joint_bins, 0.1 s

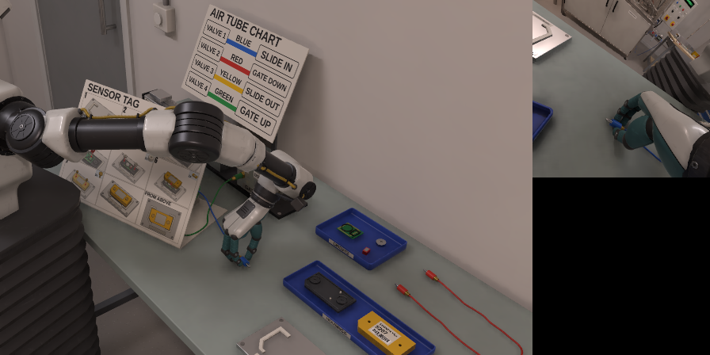R joints -45 114 75 -51 86 5, 285 -506 875, -1 -2 -100, -92 40 0, 10, tips 15 35 124, 23 61 125, 6 60 125, -10 43 56, -22 42 51. Torso joints 305. Base. Camera -682 -1185 1858, 70 46 -54, 56 -83 4

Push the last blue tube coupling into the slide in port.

129 128 129 126 129 127 64 128 122 128 128 133 128 128 133 128 128 128 129 128 128 128 128 128 128 128
